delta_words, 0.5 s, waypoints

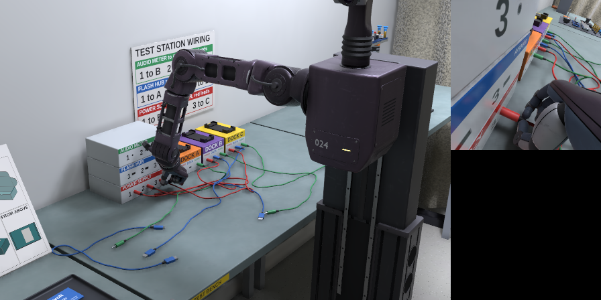R -177 775 1653, -35 92 18, 66 11 75, 0, tips 15 30 90, 17 46 91, 5 37 57, -8 34 50, -18 34 46. Base. Camera 1642, 0 37 93, 100 -1 0

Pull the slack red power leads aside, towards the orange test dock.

R right 1 near 1 tipaway 0 open 7t499496500i499508501m500500506r500500505l500499504 B500500500
